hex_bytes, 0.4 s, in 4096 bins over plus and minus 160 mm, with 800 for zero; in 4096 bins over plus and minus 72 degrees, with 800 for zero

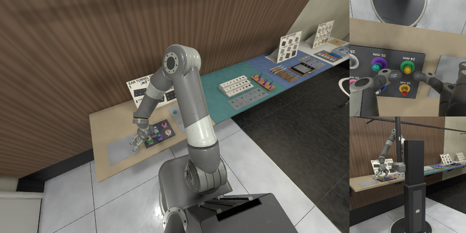R -196 825 370, -2 100 -1, -85 -2 -52, 26, tips 0 -26 158, 30 123 158, 0 23 160, -30 124 158. Base. Camera 871, 0 82 57, 100 0 0

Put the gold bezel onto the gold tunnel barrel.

7E96176DD7FD80090ACDB8007E67FF80080D7F4800818801800800800800800800
